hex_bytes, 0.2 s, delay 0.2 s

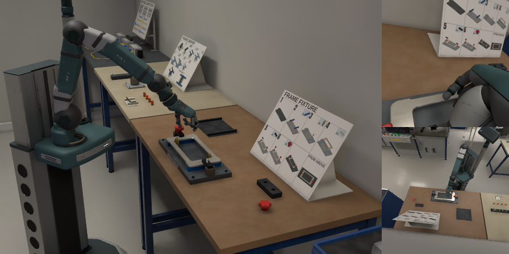R -19 693 1705, 4 95 32, 92 9 -39, 32, tips 15 14 124, 15 80 125, 6 44 74. Base. Camera 807, 0 38 93, 100 0 0

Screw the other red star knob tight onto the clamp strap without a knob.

6A09CF7767C07B4866A93800800800800800800800800800800800800
